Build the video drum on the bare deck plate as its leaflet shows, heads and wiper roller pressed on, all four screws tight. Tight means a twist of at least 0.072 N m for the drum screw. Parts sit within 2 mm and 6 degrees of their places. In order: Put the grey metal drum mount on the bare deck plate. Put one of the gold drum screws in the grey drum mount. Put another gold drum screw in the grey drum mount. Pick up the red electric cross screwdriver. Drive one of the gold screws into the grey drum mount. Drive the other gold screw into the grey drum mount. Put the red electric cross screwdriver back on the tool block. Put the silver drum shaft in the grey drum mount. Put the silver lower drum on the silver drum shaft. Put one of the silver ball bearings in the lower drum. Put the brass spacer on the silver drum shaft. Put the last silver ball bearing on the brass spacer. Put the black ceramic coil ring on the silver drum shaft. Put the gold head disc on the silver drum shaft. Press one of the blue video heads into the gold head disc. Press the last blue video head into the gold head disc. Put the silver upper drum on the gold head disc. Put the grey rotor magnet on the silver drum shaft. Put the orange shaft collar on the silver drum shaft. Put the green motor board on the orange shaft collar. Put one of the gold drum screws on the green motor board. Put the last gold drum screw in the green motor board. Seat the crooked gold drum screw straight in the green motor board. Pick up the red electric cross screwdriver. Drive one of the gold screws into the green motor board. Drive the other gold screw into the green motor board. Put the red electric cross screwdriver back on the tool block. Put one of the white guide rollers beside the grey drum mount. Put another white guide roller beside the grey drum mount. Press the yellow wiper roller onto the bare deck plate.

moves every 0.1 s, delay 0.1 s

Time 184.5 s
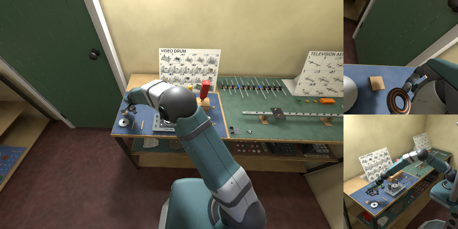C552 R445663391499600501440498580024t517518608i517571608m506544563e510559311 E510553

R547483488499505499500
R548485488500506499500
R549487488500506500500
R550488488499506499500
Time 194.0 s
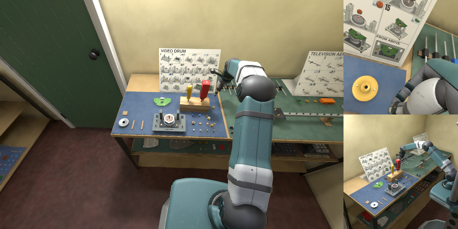C552 R577659419473591469544541580000t515540625i516552626m506543574e565569329 E510553

R500500500500500500500t500504498i501494498
Rt500503499i500499500m500500497
Rm500500499
R499501500t501505499m500500501
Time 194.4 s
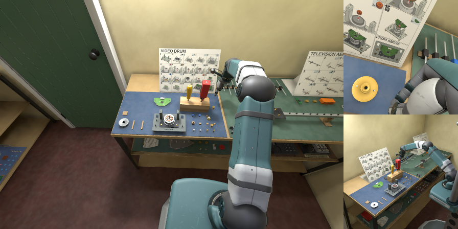C552 R577659419473591469544541580000t515539625i517550625m506543571e565569329 E510553

R496506504500499500500t501507498i501497499m500500501
R493512508m500500499
R491516511500498500500t500505499
R490516511500498500500t500503499i500499500
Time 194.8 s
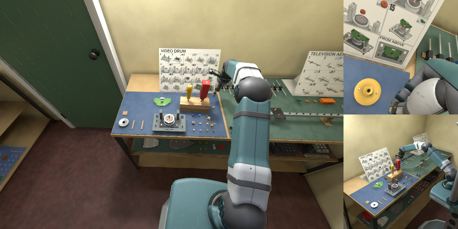C552 R575663422473591468543541581000t515539625i517550625m506543571e564574332 E510553

R485511508500497500500t500503499i499500500m500500501
R480506505500497500500i500501500m500500502
R480502502501497500500t501505498i501497499m500500501
R484500501501497500500m500500499
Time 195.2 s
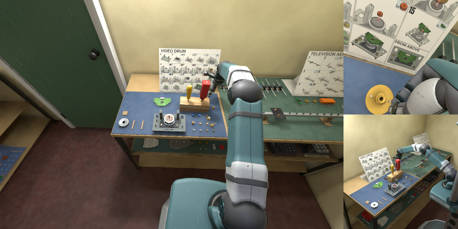C552 R568666425475591467539541582000t515539625i517550625m506543572e561577334 E510553

R492499500t500503499i500499500
Rm500501500
Rt500504499
R499500500t501505498i501497499m500500499
Rm500500498
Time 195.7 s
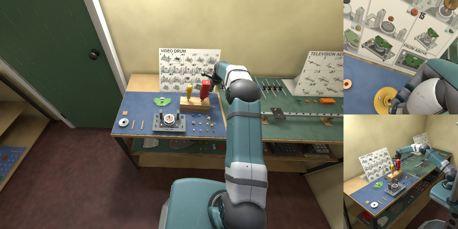C552 R566666425475591467538540583000t515539624i517551626m506544571e560577334 E510553

Ri500497499
R500502500i500499499
R500506501
R500509501t500504499
